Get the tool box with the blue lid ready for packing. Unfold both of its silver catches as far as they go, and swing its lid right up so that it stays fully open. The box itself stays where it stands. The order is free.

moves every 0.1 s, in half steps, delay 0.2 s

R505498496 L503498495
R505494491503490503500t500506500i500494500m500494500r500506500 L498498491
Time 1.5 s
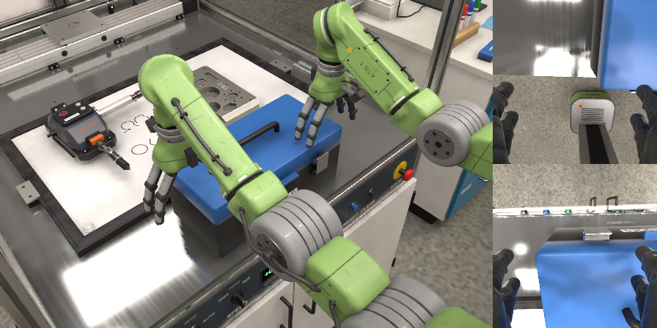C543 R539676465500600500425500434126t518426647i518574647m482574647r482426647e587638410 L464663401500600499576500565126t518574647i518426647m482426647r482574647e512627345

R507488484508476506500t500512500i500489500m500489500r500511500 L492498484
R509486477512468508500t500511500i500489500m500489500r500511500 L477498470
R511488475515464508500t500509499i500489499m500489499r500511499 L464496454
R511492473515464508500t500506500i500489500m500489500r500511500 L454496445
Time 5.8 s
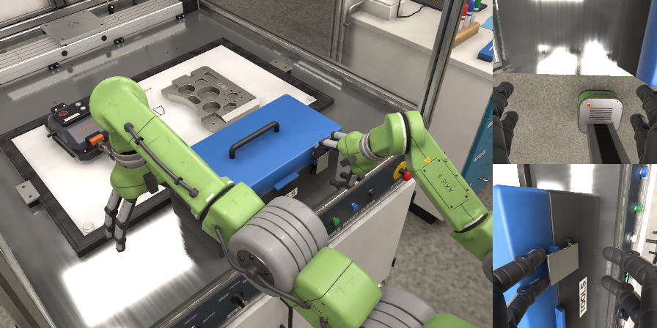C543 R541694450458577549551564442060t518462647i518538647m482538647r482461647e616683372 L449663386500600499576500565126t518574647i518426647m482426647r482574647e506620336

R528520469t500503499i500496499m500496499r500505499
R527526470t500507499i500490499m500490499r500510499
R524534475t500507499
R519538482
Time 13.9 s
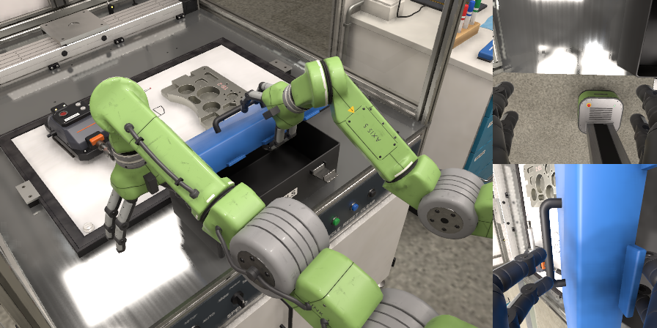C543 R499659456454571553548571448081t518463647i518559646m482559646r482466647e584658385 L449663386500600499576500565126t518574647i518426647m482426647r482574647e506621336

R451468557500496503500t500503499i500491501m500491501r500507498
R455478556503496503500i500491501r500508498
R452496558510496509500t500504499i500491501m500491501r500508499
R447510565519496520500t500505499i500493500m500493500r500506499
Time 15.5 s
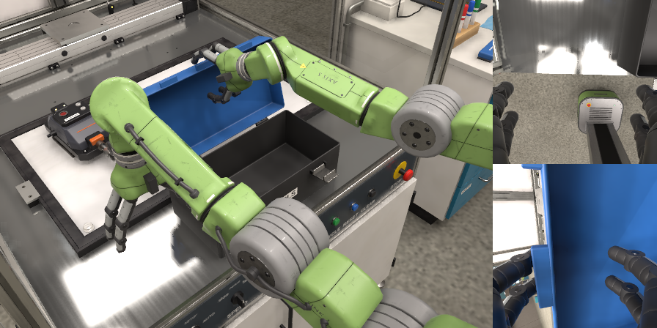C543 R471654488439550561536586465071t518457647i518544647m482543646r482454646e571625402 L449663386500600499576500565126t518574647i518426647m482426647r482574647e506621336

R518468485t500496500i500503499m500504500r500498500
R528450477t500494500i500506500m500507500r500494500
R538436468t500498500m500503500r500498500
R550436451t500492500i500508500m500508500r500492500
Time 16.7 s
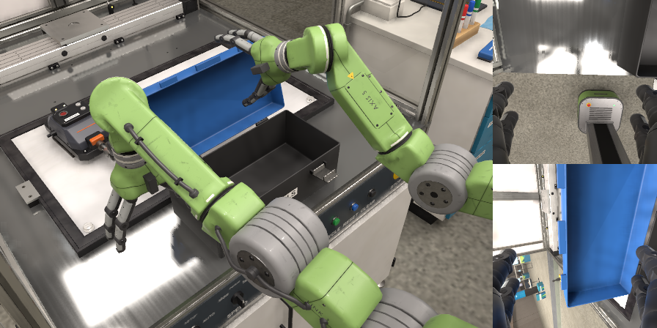C543 R491636466438550561536587466126t518428648i518574647m482574647r482426646e580649392 L449663386500600499576500565126t518574647i518426647m482426647r482574647e506620336

hold
R502500499
hold
hold
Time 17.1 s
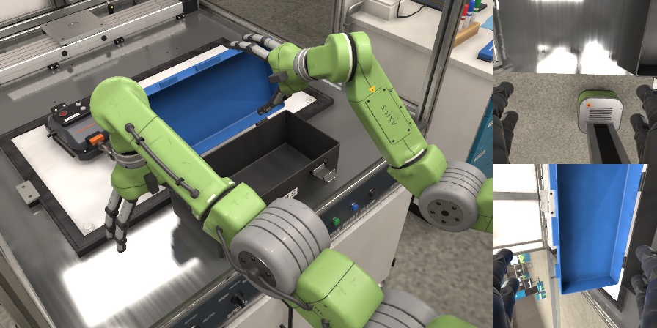C543 R498635458438550561536587466126t518425646i518574647m482574647r482426646e584656387 L449662386500600499576500565126t518574647i518426647m482426647r482574647e506620336

hold
hold
hold
hold
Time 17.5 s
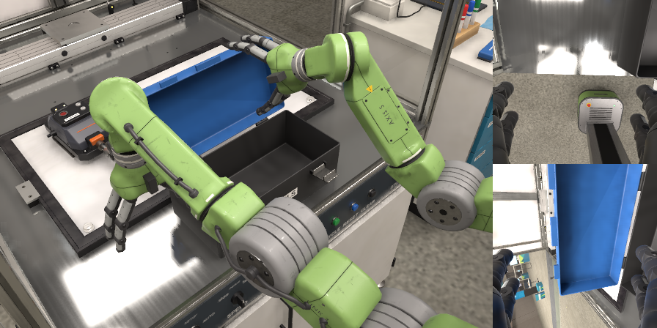C543 R497636459439550561536586465126t518425646i518574647m482574647r482426646e584655387 L449663386500600499576500565126t518574647i518426647m482426647r482574647e506621336

hold
R503500500
hold
hold
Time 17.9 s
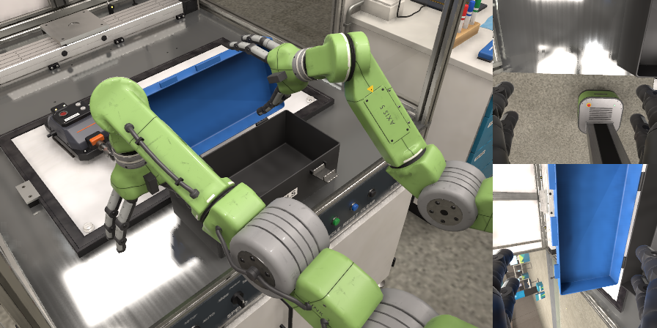C543 R498636458439550561536586465126t518425646i518574647m482574647r482426646e584655387 L449663386500600499576500565126t518574647i518426647m482426647r482574647e506621336

hold
hold
hold
hold
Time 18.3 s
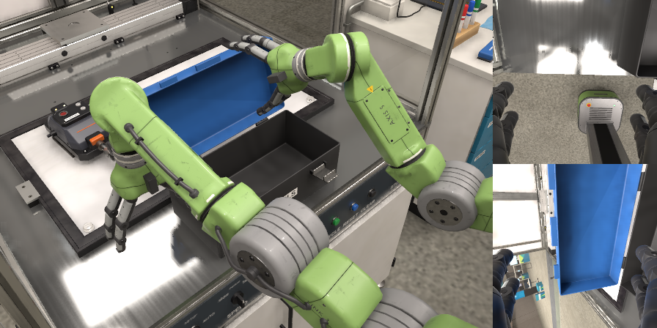C543 R498636458439550561536586465126t518425646i518574647m482574647r482426646e584655387 L449663386500600499576500565126t518574647i518426647m482426647r482574647e506621336

hold
hold
hold
hold
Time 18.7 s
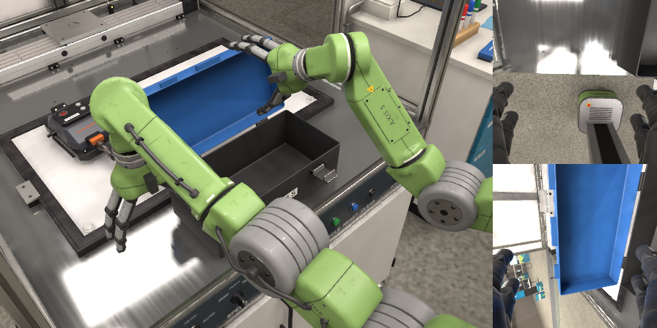C543 R498636458439550561536586465126t518425646i518574647m482574647r482426646e584655387 L449663386500600499576500565126t518574647i518426647m482426647r482574647e506621336

done
